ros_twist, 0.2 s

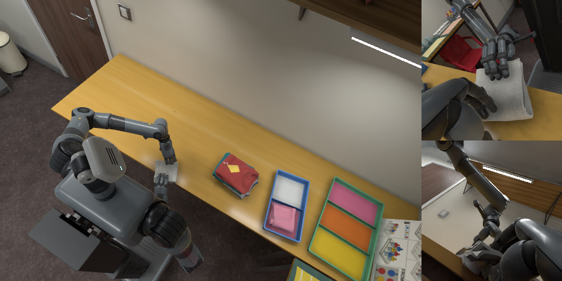R 327 24 831, 86 41 -30, 27 14 95, 5, tips 17 39 122, 25 60 125, 6 60 125, -13 56 122. L 432 67 854, 7 8 -99, 52 85 10, 44, tips 17 -17 123, 26 -77 125, 6 -77 124, -15 -77 121. Base. Camera -33 -331 2115, 48 16 -86, 49 -86 11

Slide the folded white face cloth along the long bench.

right_twist: {linear: {x: 0.003, y: 0.006, z: 0.021}, angular: {x: 0.00, y: 0.00, z: 0.00}}
right_gripper: {position: 0.000}
right_thumb: {thumb_x: -0.007, thumb_y: -0.052, thumb_z: 0.029}
right_index: {index_x: 0.002, index_y: 0.035, index_z: 0.014}
right_middle: {middle_x: 0.000, middle_y: 0.020, middle_z: 0.008}
right_ring: {ring_x: -0.004, ring_y: 0.023, ring_z: 0.005}
left_twist: {linear: {x: 0.001, y: -0.001, z: -0.004}, angular: {x: 0.00, y: 0.00, z: 0.00}}
left_gripper: {position: 0.044}
left_thumb: {thumb_x: 0.000, thumb_y: 0.000, thumb_z: 0.000}
left_index: {index_x: 0.000, index_y: 0.000, index_z: 0.000}
left_middle: {middle_x: 0.000, middle_y: 0.000, middle_z: 0.000}
left_ring: {ring_x: 0.000, ring_y: 0.000, ring_z: 0.000}
cmd_vel: {linear: {x: 0.000, y: 0.000}, angular: {z: 0.00}}
